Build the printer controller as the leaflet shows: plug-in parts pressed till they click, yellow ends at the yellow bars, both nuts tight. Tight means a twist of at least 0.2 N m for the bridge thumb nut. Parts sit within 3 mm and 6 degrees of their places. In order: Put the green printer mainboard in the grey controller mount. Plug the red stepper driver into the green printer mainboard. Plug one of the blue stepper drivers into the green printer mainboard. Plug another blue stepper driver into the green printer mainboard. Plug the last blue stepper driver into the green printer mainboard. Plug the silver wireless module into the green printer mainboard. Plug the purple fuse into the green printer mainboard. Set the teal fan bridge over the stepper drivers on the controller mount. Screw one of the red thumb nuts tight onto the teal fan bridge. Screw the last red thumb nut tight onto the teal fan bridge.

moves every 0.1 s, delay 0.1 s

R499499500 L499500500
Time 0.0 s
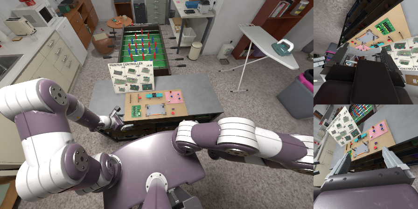C559 R554663313468542585589543513094e597575256 L451665316541582540434496575094e431550281

B503497494
B510490480
B518480462
B524473448
B527469442
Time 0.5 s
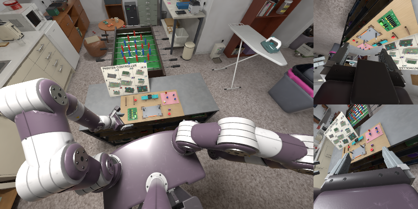C559 R555663314468542585590543513094e599575258 L451665317541582540434496575094e432550284

B526470444
B522475454
B514484470
hold
hold
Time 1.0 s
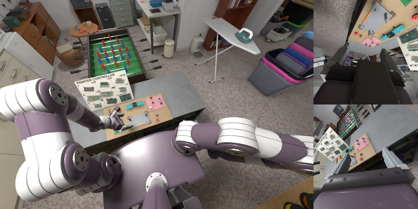C560 R553664312468542585589543513094e596575252 L450665315541582540434496575094e429550279

hold
R499500500
hold
hold
hold
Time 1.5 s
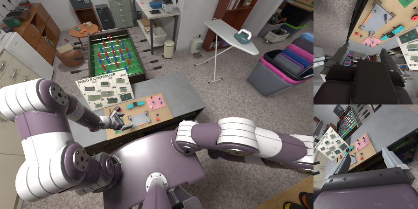C559 R554663313468542585589543513094e598575256 L451665316541582540434496575094e431550282

hold
hold
R498500499 L498501499
R499505500e500505500 L499505500e500505500
R500512501e500512500 L500512501e500512499
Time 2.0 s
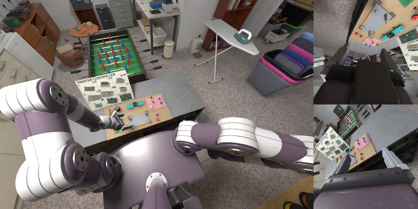C559 R554664313468542585589543513094e598575256 L451666316541582540434496575094e431550282

R500519501e500519500 L500519501e500519500
R499524500e501525500 L499524500e499524502
R499526500e502528499 L499527500e499526503
R499524500e501525500 L499525500e500525501
R499522500e500522500 L499522499e500522500
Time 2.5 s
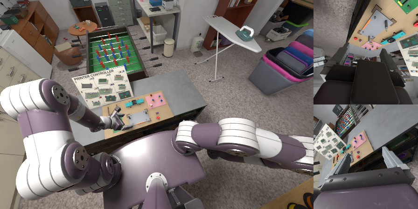C559 R554665313468542585589543513094e598576255 L451667317541582540434496575094e431550283

R499521500e500521500 L499521499e500521500
R499520500e500520500 L500520500e501520499
R499520500e500520500 L500520500e501521499
R499519500e499519500 L499519500e500519499
R499514500e497513500 L499514500e501515496
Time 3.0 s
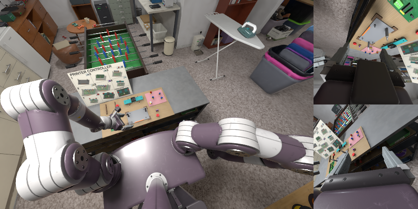C559 R554665313468542585589543513094e598576256 L451667316541582540434496575094e431551282

Re497505500 L499506500e501507496
hold
hold
hold
hold
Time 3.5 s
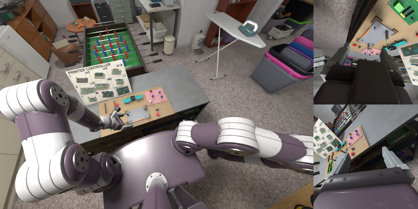C559 R554664313468542585589543513094e597576256 L451666316541582540434496575094e431551281

L504500495499505499496
L509500490497512499491
L512500483496519499500
L512500475494525499495
L507500467492531500500
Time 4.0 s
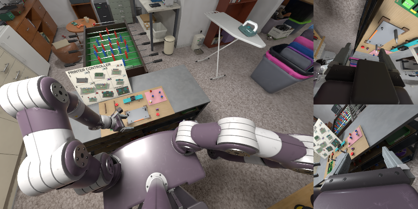C559 R554664313468542585589543513094e597576256 L455666311549583527451501587080e431550283

L500500462490535502494
L489500461489536505500
L478501463489535507494
L465501470489534511500
L454501480490531516492
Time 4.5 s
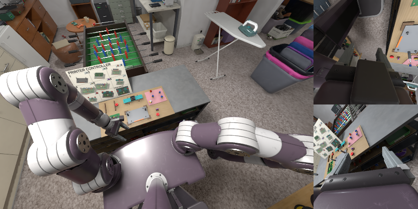C559 R554664313468542585589543513094e597576256 L450666291544588479512517598068e429548289

L452501501494520520500
L456502521499506521492
L469508539505489520500
L481517550510477517493
L488524554513473514500
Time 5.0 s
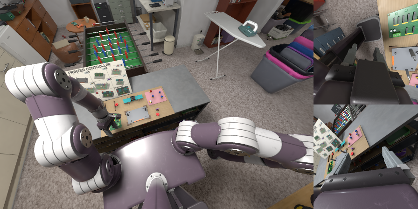C559 R554664313468542585589543513094e598576256 L430668299510596472514526595045e431548293

L490529552515474511493
L492529545515478508500
L493527537513482505493
L495521525509488503500
L497515513505493502500
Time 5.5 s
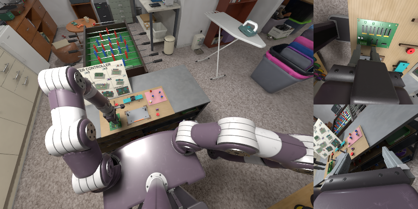C559 R554664313468542585589543513094e598576255 L425683323501600496472504596031e430559303

R500500499 L498508506503496501500
L499503503
hold
R499499499 L500500500501500500500
hold
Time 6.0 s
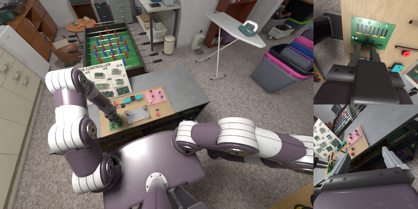C559 R554664313468542585589543513094e598576256 L425686326500600499468501595031e430563306

hold
hold
L495505503
L491510507500499500500
L492516506
L495519503
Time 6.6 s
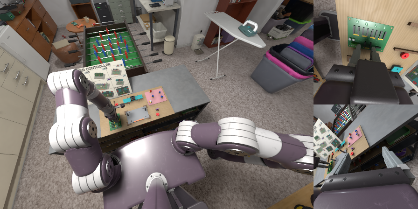C559 R554664313468542585589543513094e598576255 L423691328500600499467501594031e428567308

L497515501
L499509500
L500504499
hold
hold
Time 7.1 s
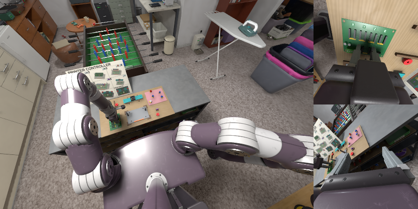C559 R554664313468542585589543513094e598576255 L422695328500600500467500594031e427571310

L499500500500499500469
hold
hold
hold
L500498499
L500495499
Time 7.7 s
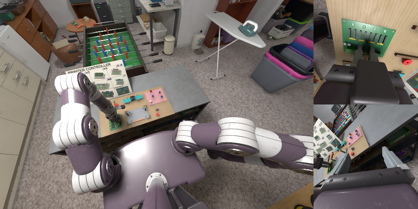C559 R554664313468542585589543513094e598576255 L422696328500600500466500594022e427571310

L500491499
L499488500
L499488499
L499490499
L500493500
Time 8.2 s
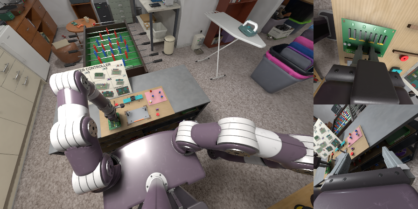C559 R554664313468542585589543513094e598576255 L422691328500600500466500594022e428567308

hold
L499499500
hold
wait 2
L501491500500506500500
L504483500500513500500
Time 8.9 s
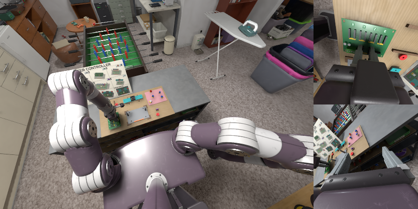C559 R554664313468542585589543513094e598576255 L422690328500600500466500594022e428566307

L512477501500523500500
L521474503500532500500
L528475505500538500500
L534479505499542499500
L537484506499543499500
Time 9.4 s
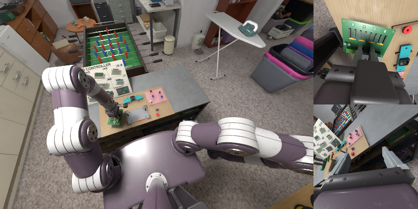C559 R554664313468542585589543513094e598576255 L430678330499600501513500599022e436557302

L538487507499542499500
L540491507499543499500
L541495506500542499500
L541500506500537499500
L536505505500530499500
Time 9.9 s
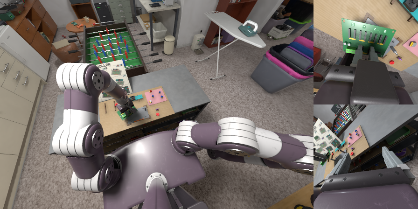C559 R554664313468542585589543513094e597576255 L454672334499600500584501554022e452554301

L524509504500518499500
L511511502
L503508501
L500504500
hold
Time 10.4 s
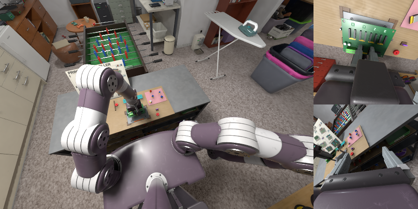C559 R554664313468542585589543513094e597576255 L463676335500600500594500534022e457558303

hold
L500499499
hold
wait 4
L498499499
hold
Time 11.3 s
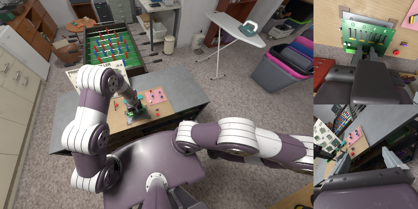C559 R554664313468542585589543513094e597576255 L463676335500600500594500534022e457558303

hold
hold
L499507499
L498514498
L498519499
L499521500
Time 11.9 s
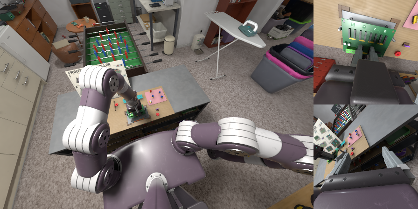C559 R554664313468542585589543513094e597576255 L463679335500600499594500534022e457560305

L499519500
L499514499
L499508500
L499503500
hold
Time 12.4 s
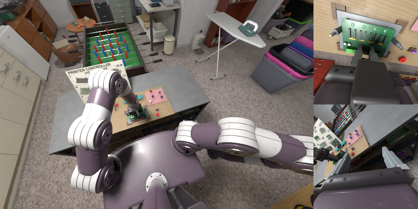C559 R554664313468542585589543513094e597576255 L463688335500600500594500534022e458567309

L499500499
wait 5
L500500500
L501501500
hold
hold
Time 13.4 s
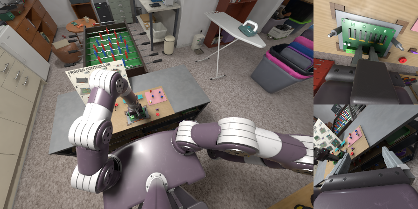C559 R554664313468542585589543513094e597576255 L463689335500600500594500534022e458567309

L500501499
L499502499
L499503500
L499503500
L499505500
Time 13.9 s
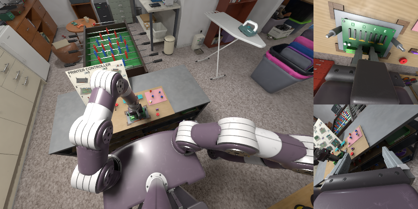C559 R554664313468542585589543513094e597576255 L463690335500600500594500534022e458569310

L499505499
L499503499
hold
hold
hold
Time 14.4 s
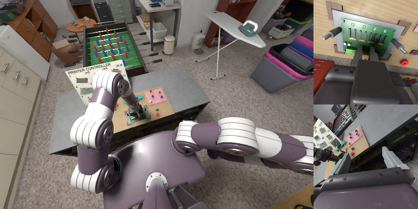C559 R554664313468542585589543513094e597576255 L463692335500600500594500534022e458570311

L500500499500500500515
L500500499500500500508
L499500500
hold
L499500500500500500493
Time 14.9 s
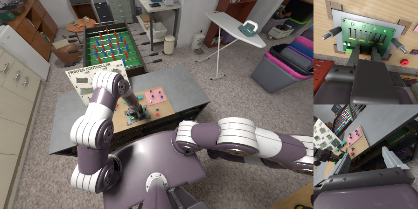C559 R554664313468542585589543513094e597576255 L463692335500600500594500534036e458570311

L499500500500500500504
hold
hold
hold
hold
R499495500 L499490499
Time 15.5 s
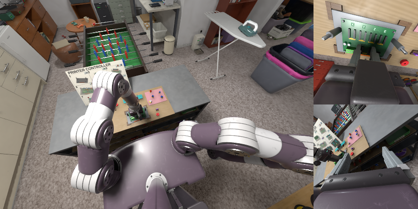C559 R554664313468542585589543513094e597576255 L463692335500600500594500534030e458570311

R499491500 L497479499500500499507
R499492499 L487472498505500499500
L474470497509500499507
L461472496512500500500
L453477495512500501504
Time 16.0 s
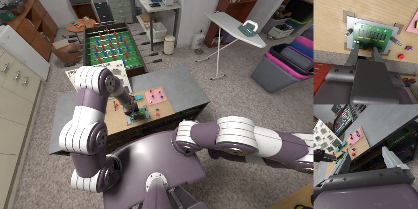C559 R554661313468542585589543513094e596573256 L453679334501599512594495534041e450557302

L449481495512500503500
L446484495511500504504
L443485496510500506500
L442486495510499508500
L443488495509498509500
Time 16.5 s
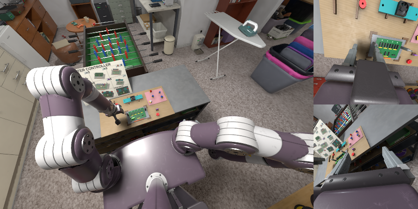C559 R554661313468542585589543513094e596573256 L425670332493594532594496533049e434550292

L445491495508498510500
L447493495507498511500
L452496495506498510500
L465502497504499507500
L479506498501499504500
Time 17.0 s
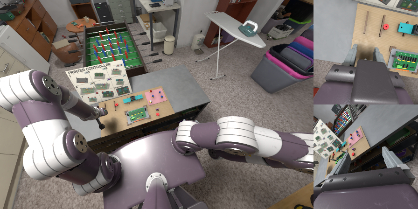C559 R554661313468542585589543513094e597573256 L402667329479588543594505535049e424550287

L490505499
hold
hold
hold
hold
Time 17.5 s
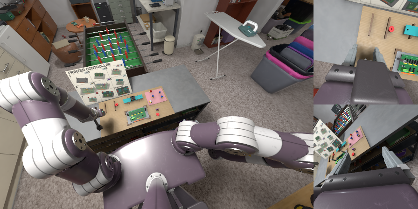C559 R554661313468542585589543513094e596573256 L398669329477587543593507535049e421552288

R496500498498495500500 L499500500
R493499497495488500494
R492499496492481500500
R491500495489474500497
R493499496487469498500
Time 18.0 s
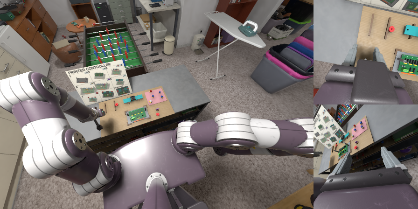C559 R552661311451549572585545528085e597568265 L398669329477587543593508536049e421552288

R497499498487466495496
R501499504488465493500
R504499510488466491497
R505499519489466489500
R505499528491467487496
